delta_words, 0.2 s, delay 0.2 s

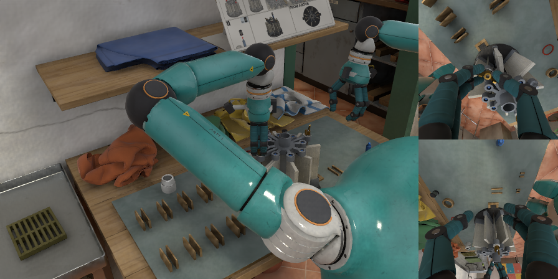R 356 560 1012, -22 97 -13, 51 0 -86, 53, tips 0 -36 145, 12 35 146, -12 35 146. L 91 552 835, 0 100 0, 9 0 100, 14, tips 0 16 146, 12 -15 146, -12 -15 147. Base. Camera 753, -3 53 85, 100 6 0

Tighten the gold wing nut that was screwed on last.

R open 1t500500500i500501500m500501500 L away 1 cw 14 close 1t500500500i500500501m500500500
